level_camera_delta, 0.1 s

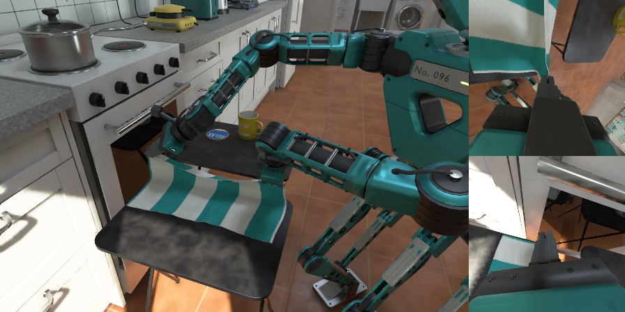R -240 461 751, -75 63 22, 0 -33 94, 2. L 120 464 626, 17 84 51, 28 -54 79, 2. Camera 1160, 1 53 85, 100 -1 0

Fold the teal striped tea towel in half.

R493511479511494501498 L494512481513500496498
